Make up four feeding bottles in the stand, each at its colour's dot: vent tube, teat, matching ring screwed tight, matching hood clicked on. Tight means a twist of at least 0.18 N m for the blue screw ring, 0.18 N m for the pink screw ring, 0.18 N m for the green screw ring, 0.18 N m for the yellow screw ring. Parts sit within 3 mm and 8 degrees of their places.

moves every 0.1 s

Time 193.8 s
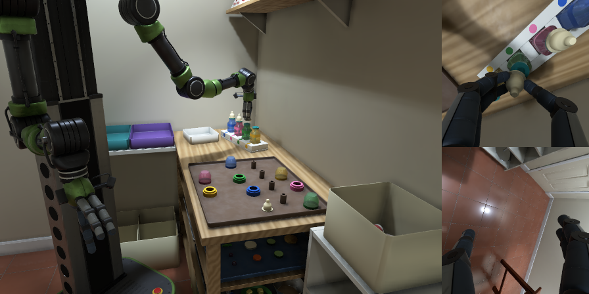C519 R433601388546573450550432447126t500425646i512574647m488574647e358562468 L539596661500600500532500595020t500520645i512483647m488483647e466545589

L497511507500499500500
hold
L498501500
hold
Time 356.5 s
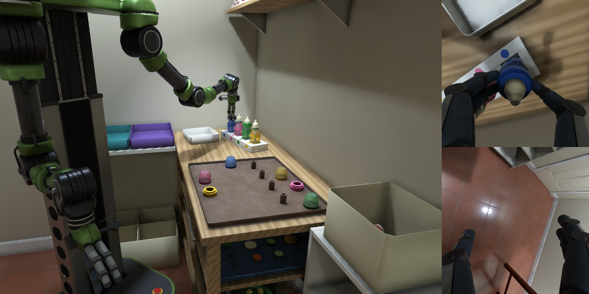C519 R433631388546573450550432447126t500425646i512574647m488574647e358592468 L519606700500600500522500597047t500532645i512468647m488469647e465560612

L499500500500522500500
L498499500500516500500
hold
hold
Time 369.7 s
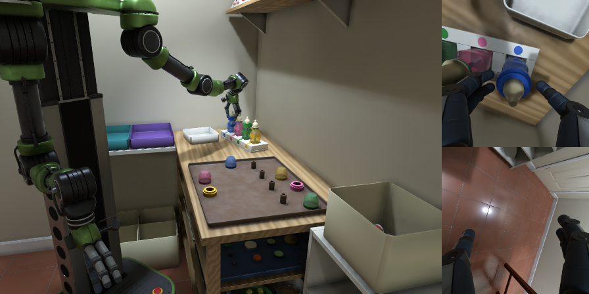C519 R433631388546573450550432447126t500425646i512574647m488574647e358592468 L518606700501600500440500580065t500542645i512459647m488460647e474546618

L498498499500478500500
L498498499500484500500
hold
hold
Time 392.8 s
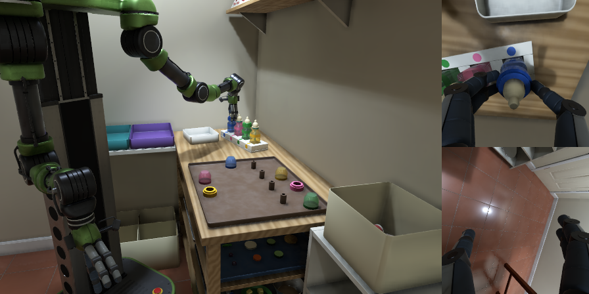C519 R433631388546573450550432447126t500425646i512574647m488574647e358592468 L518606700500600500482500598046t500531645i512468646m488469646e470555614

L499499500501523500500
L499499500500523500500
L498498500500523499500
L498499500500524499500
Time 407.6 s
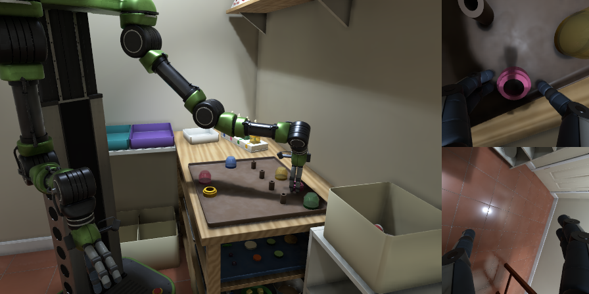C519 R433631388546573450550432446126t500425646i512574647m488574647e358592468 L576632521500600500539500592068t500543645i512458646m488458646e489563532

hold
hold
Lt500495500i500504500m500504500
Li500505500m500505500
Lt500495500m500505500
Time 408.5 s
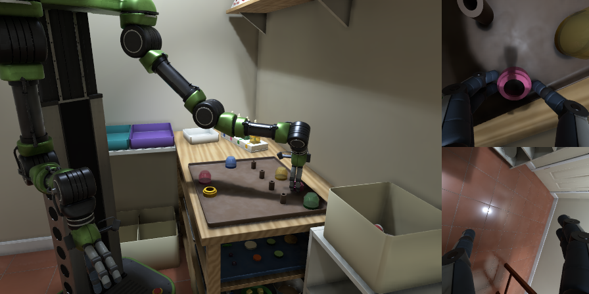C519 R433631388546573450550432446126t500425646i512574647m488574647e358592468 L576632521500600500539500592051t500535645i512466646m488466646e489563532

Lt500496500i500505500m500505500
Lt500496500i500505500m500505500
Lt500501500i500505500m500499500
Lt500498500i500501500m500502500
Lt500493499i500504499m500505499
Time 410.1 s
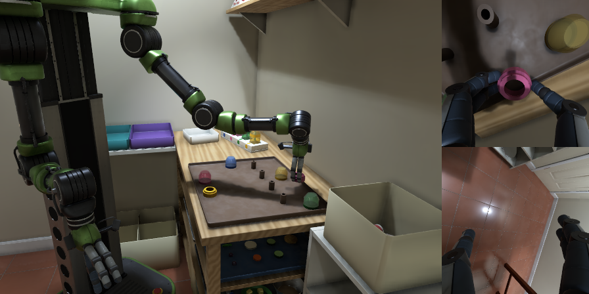C519 R433631388546573450550432446126t500425646i512574647m488574647e358592468 L576620521500600500539500592045t500532645i512470646m488468647e488564532

L486453528500496500500
L481463543500493500500
L479473552500491500500
L478482558500490501500
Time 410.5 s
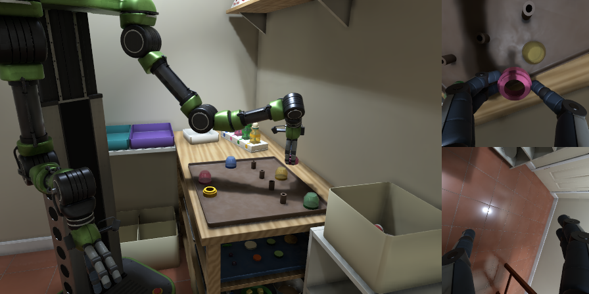C519 R433631388546573450550432446126t500425646i512574647m488574647e358592468 L571608535501600500531500595045t500532645i512470646m488468647e484569538

L479486560500489501500
L479488560500488501500
L479487559501488500500
L477487558501488500500
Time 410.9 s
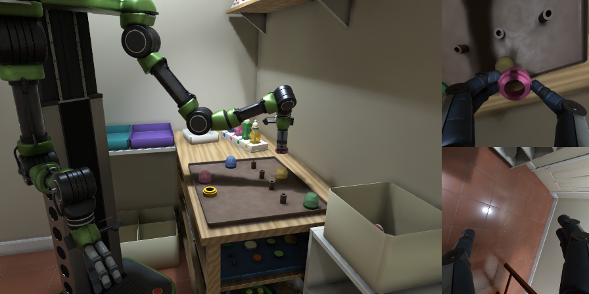C519 R433631388546573450550432446126t500425646i512574647m488574647e358592468 L564604555500600499518500598045t500532645i512470646m488468647e480574547

L476486557501488500500
L476486558500487501500
L476485558500487501500
L476486558500487500500
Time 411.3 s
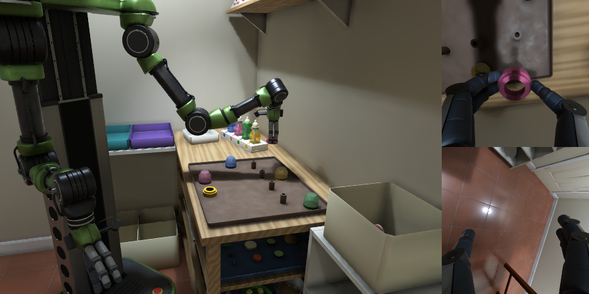C519 R433631388546573450550432447126t500425646i512574647m488574647e358592468 L557600574500600499504501600045t500532645i512470646m488469647e477576554

L476486558501487500500
L476486558501486500500
L475485559501486501500
L475486560500486501500
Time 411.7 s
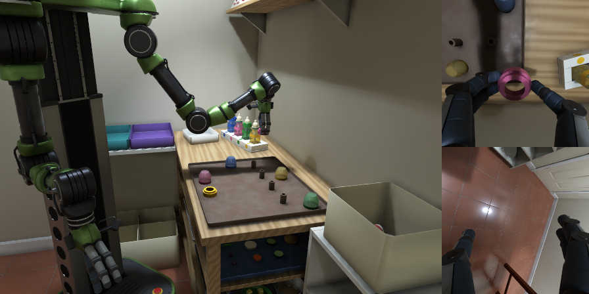C519 R433631388546573450550432447126t500425646i512574647m488574647e358592468 L550596591500600500490500599045t500532645i512470646m488469647e475577562

L476486560500486500500
L476487560500486500500
L477486560501486500500
L477487561501487500500
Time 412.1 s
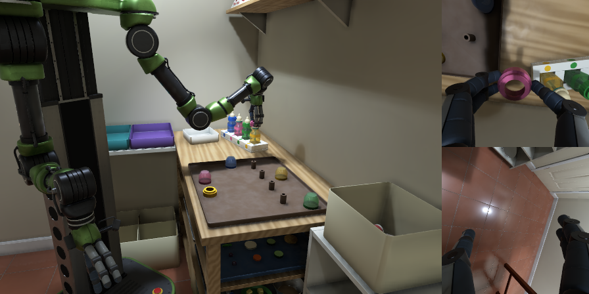C519 R433631388546573450550432447126t500425646i512574647m488574647e358592468 L542591614500600499472501596045t500532645i512470646m488469647e475576571

L478489561501487500500
L480491562500487500500
L482492562500487500500
L483493563501488500500
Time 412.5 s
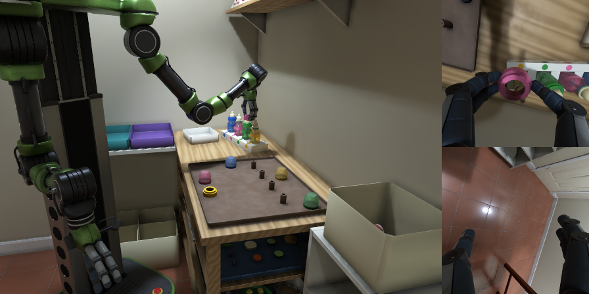C519 R433631388546573450550432447126t500425646i512574647m488574647e358592468 L536588635500600499458501591045t500532645i512470646m488469647e476572581

L485494563501488500500
L486495564501489500500
L487496564501489500500
L489497564501490500500
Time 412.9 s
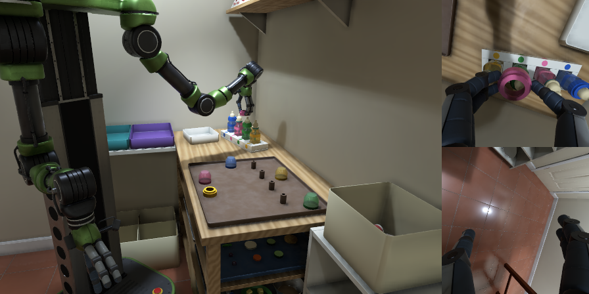C519 R433631388546573450550432447126t500425646i512574647m488574647e358592468 L532587657500600500446500584045t500532645i512470646m488469647e478565593

L489497563501490500500
L489499562500491499500
L488503558501492499500
L491516542501494499500
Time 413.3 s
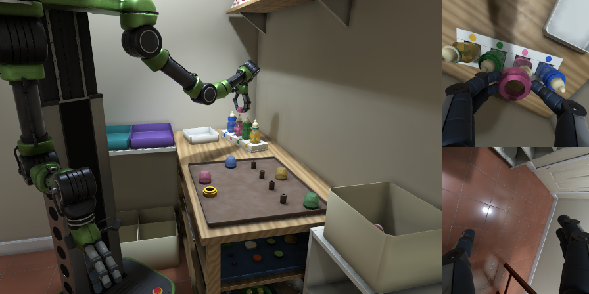C519 R433631388546573450550432447126t500425646i512574647m488574647e358592468 L530588675500600499439500579045t500532645i512470646m488469647e479555605

L495528524
L498532509
L499528502
L499517500
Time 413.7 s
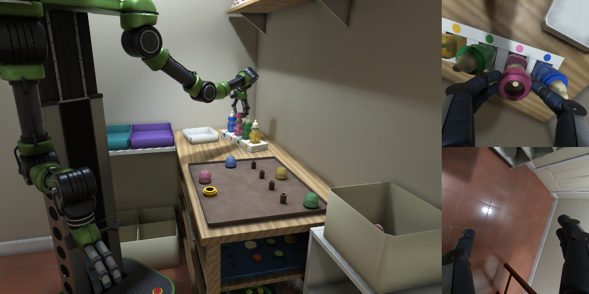C519 R433631388546573450550432447126t500425646i512574647m488574647e358592468 L529597681500600500437500577045t500532645i512470646m488469647e479553608

L498508499
hold
hold
L499499500
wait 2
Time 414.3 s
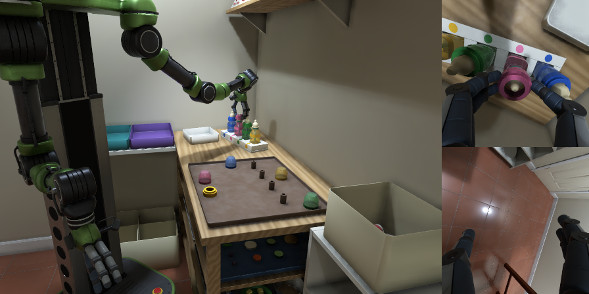C519 R433631388546573450550432447126t500425646i512574647m488574647e358592468 L529599681500600500437500577045t500532645i512470646m488469647e479554607

L498499499
L497500499
L496500498
L496501497
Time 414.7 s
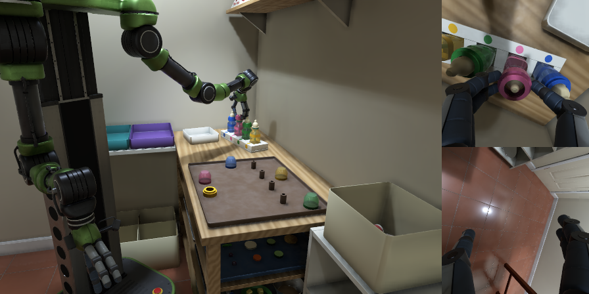C519 R433631388546573450550432447126t500425646i512574647m488574647e358592468 L528600681500600500437500577045t500532645i512470646m488469647e478554607

L496501497500500499500
L496501497
L496501498
L497501499
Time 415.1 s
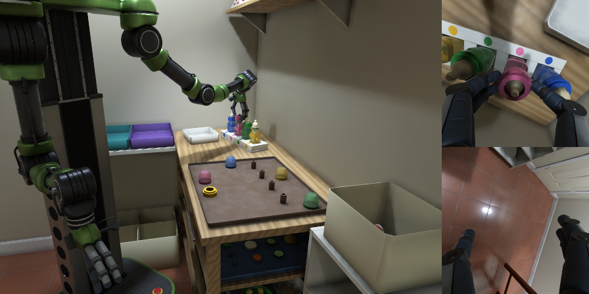C519 R433631388546573450550432447126t500425646i512574647m488574647e358592468 L528600680501600500437500577045t500532645i512470646m488469647e477556606

hold
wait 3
L499499499
L498500499
hold
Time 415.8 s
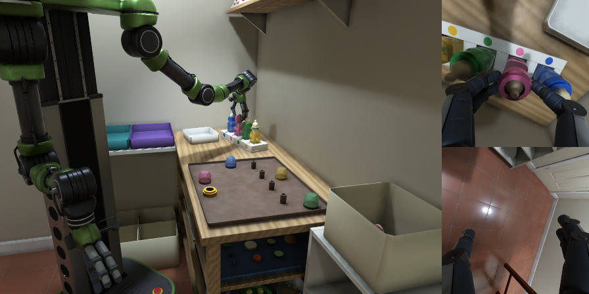C519 R433631388546573450550432447126t500425646i512574647m488574647e358592468 L528601680501600500437500577045t500532645i512470646m488469647e477556606

L498501500
hold
L499501500
L498501499
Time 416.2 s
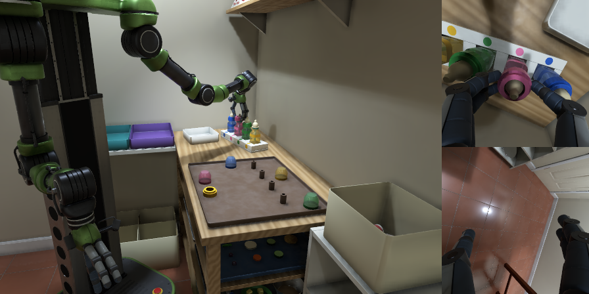C519 R433631388546573450550432447126t500425646i512574647m488574647e358592468 L527601680501600500437500577045t500532645i512470646m488469646e477556606

L498502499
hold
L499499500
hold
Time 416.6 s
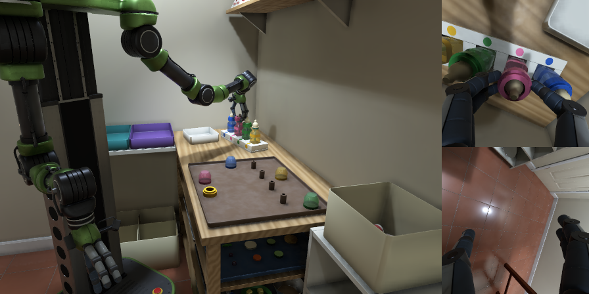C519 R433631388546573450550432446126t500425646i512574647m488574647e358592468 L527601680501600500437501577045t500532645i512470646m488469646e477556606

hold
hold
hold
hold
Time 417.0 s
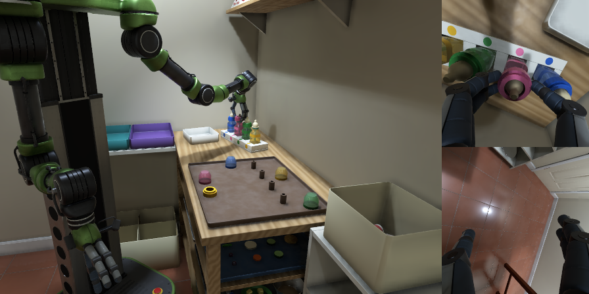C519 R433631388546573450550432447126t500425646i512574647m488574647e358592468 L527601680501600500437501577045t500532645i512470646m488469646e477556606

L498499499
L498499499501500498500
L498498499502500497500
hold
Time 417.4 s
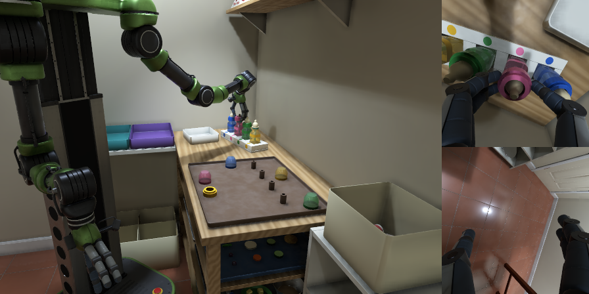C519 R433631388546573450550432447126t500425646i512574647m488574647e358592468 L527601680502600501437501577045t500532645i512470646m488469646e476557606

L499498500
hold
hold
L499499500
L499499501499500501500
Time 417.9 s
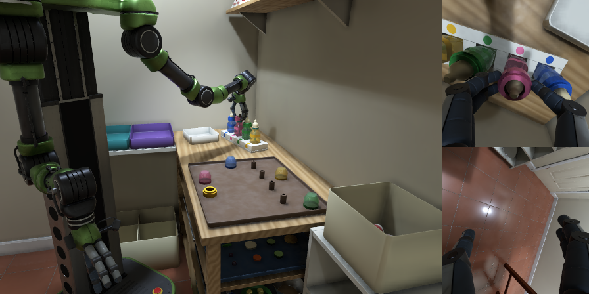C519 R433631388546573450550432447126t500425646i512574647m488574647e358592468 L528601680503600502437501577045t500532645i512470646m488469646e476558605

L500500501498500503500
L500500501498500504500
L500501500498500504500
L499500500498500503500
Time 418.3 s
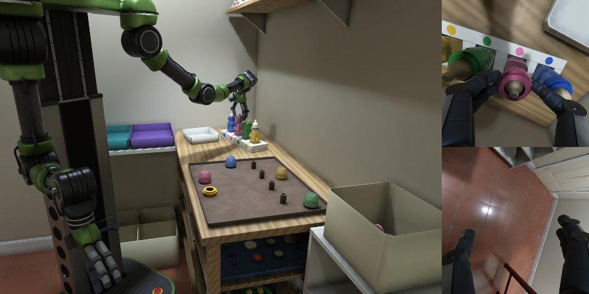C519 R433631388546573450550432447126t500425646i512574647m488574647e358592468 L528601680500600500437500577045t500532645i512470646m488469646e478555607

hold
L498500499
hold
L498501499
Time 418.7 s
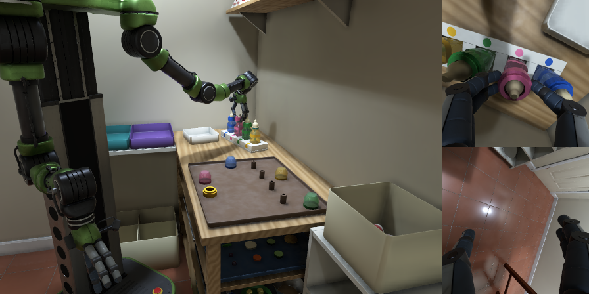C519 R433631388546573450550432447126t500425646i512574647m488574647e358592468 L528602680498600498437500577045t500532645i512470646m488469646e478554607

hold
L499501500
hold
L499500500
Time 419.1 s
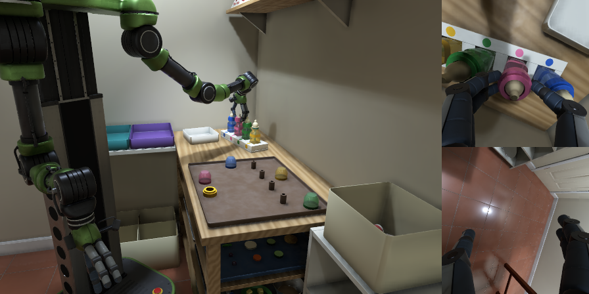C519 R433631388546573450550432447126t500425646i512574647m488574647e358592468 L528603680498600498437500577045t500532645i512470646m488469646e478554607

L498500499
L498500499
L498501499
hold
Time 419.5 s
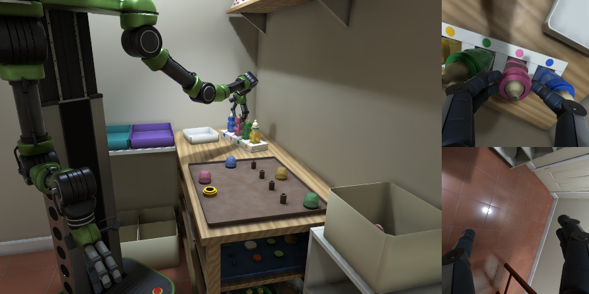C519 R433631388546573450550432447126t500425646i512574647m488574647e358592468 L528603680498600498437500577045t500532645i512470646m488469646e478554607

L498501500
hold
L499500500
L499500500
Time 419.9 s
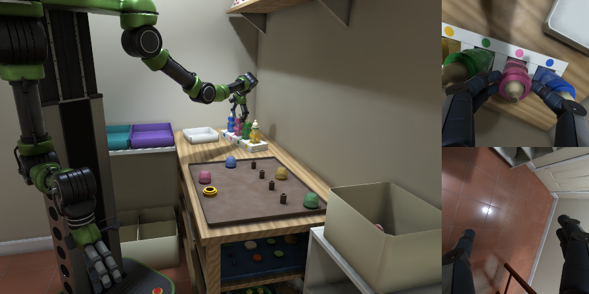C519 R433631388546573450550432447126t500425646i512574647m488574647e358592468 L528604680498600498437500577045t500532645i512470646m488469646e478554607

L499500500
L499500499
L499500499
hold
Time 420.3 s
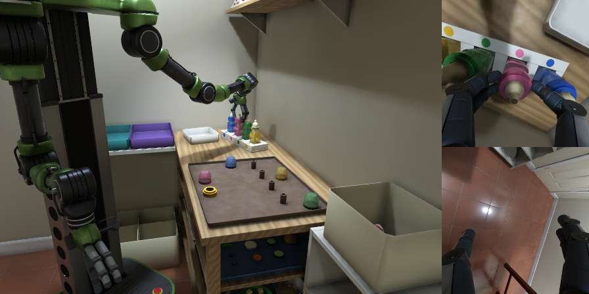C519 R433631388546573450550432447126t500425646i512574647m488574647e358592468 L528604680498600498437500577045t500532645i512470646m488469646e478554607

L498500500
L498501500
hold
hold
L499501500
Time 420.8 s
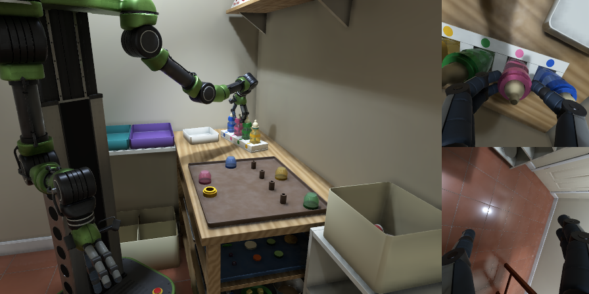C519 R433631388546573450550432447126t500425646i512574647m488574647e358592468 L528604680498600498437500577045t500532645i512470646m488469646e478554607

hold
hold
L499499499
hold
hold
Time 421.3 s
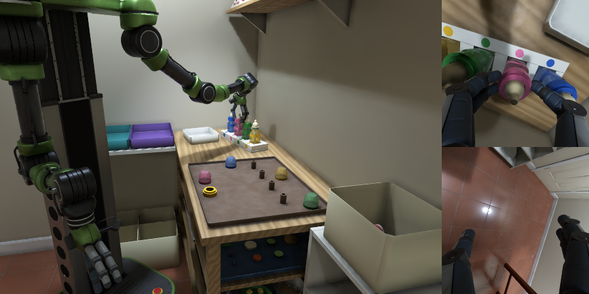C519 R433631388546573450550432447126t500425646i512574647m488574647e358592468 L528604680498600498437500577045t500532645i512470646m488469646e478554607

hold
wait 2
L499500500500504500500
L499500500500512500500
L499500500500519500500
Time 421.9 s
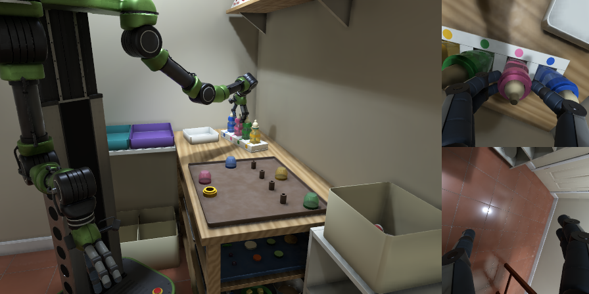C519 R433631388546573450550432447126t500425646i512574647m488574647e358592468 L528604680498600499442500582045t500532645i512470646m488469646e478555607

L498501499500523500500
L498501499500525500500
L498501499500525500500
L499501500500525500500
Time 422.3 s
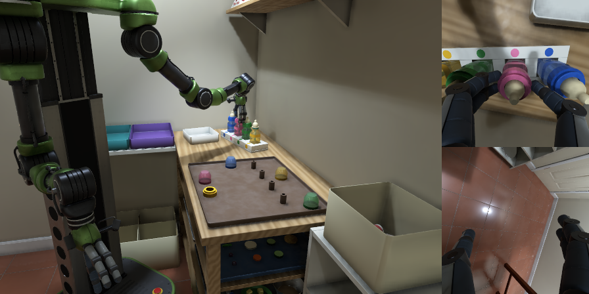C519 R433631388546573450550432446126t500425646i512574647m488574647e358592468 L528604680498600499467500594045t500532645i512470646m488469646e475560604

L499501500500525500500
L499501500500526500500
L499501499500526500500
L499501499500526500500
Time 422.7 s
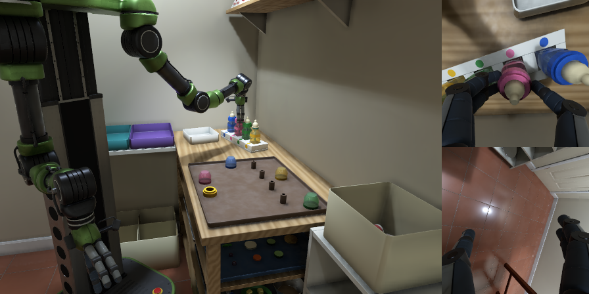C519 R433631388546573450550432447126t500425646i512574647m488574647e358592468 L528604681497600500492500600045t500532645i512470646m488469646e471564602

L499501499500525500500
L499501499500525500500
L499501499500525500500
L499501499500526500500
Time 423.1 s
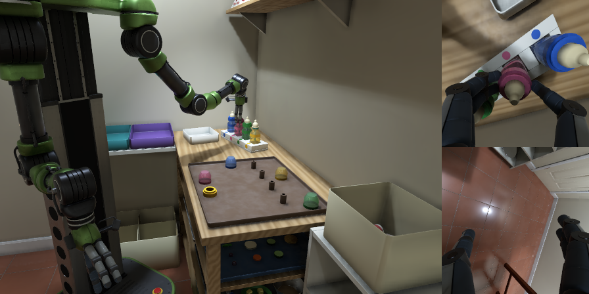C519 R433631388546573450550432447126t500425646i512574647m488574647e358592468 L528604681497600501524500597045t500532645i512470646m488469646e468567601

L499501499500526499500
L499501499500521499500
L498501499500513500500
hold
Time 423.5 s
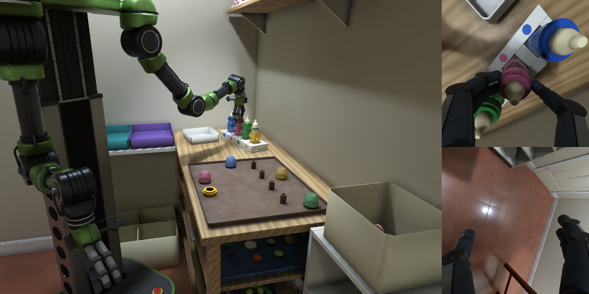C519 R433631388546573450550432447126t500425646i512574647m488574647e358592468 L528604681497600502545500590045t500532645i512470646m488469646e466569601

hold
L499501499499501500500
hold
hold
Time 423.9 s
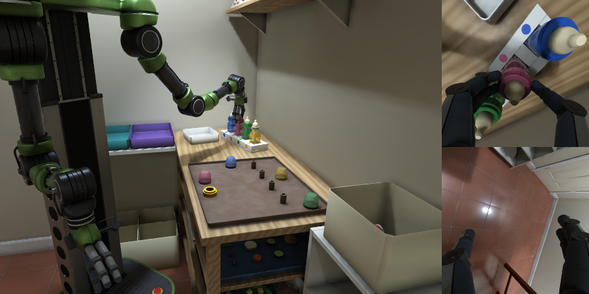C519 R433631388546573450550432447126t500425646i512574647m488574647e358592468 L528604681497600501546500589045t500532645i512470646m488469646e466569601

Lt500492499i500507499m500508499
L498501499500498500500t500497500i500502500m500503500
L498502500500492499500t500501500i500499500m500499500
L498502500500484499500t500502500i500498500m500498500
L499502500500479499500t500503500i500496500m500496500
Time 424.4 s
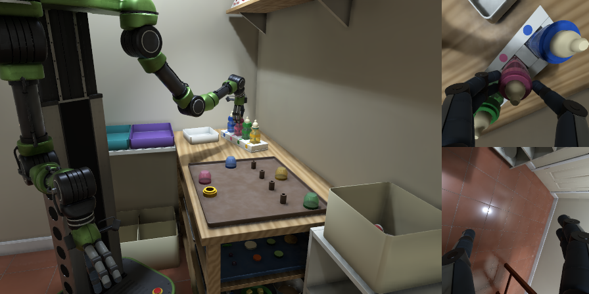C519 R433631388546573450550432447126t500425646i512574647m488574647e358592468 L528605681498600502541500591048t500534645i512470646m488468647e466568601

L499501499500476500500t500504500i500495500m500496500
L499499499500475500500t500506500i500493500m500495500
L499498499500475500500t500504500
L499498500501476499500
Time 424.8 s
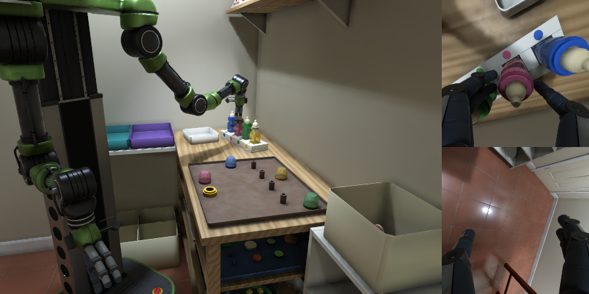C519 R433631388546573450550432447126t500425646i512574647m488574647e358592468 L528605680498600500512500599059t500539645i512463646m488463647e469567601

L499499500501476499500
L498500500501476500500
L499499500500475500500
L499499500500475500500
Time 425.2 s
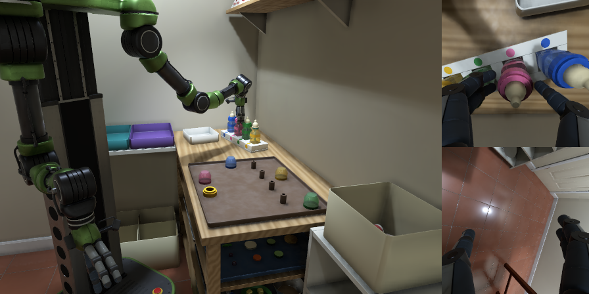C519 R433631388546573450550432447126t500425646i512574647m488574647e358592468 L528606681499600501484499599060t500539645i512462646m488462647e472564602

L499499499500476499500
L499499499500476499500
L499499499500476500500
L499499500500475500500
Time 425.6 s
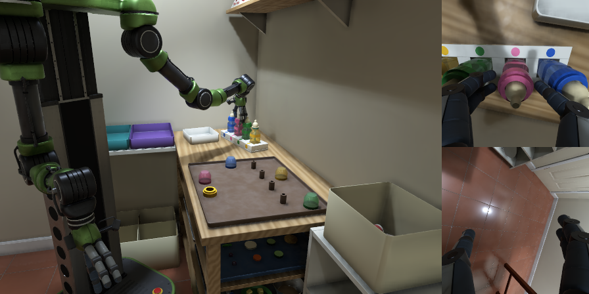C519 R433631388546573450550432447126t500425646i512574647m488574647e358592468 L528606680499600500457500590060t500539645i512462646m488462647e475560604

L499499500500476500500
L498499500500476500500
L498499500500476500500
L499498500500475500500
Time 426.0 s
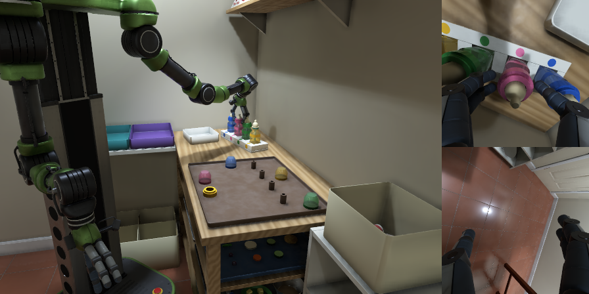C519 R433631388546573450550432447126t500425646i512574647m488574647e358592468 L528606680499600500433500574060t500539645i512462646m488462647e478554607

L499498500500475500500
L499498500500476499500
L498498500500476499500
L498499499500476500500
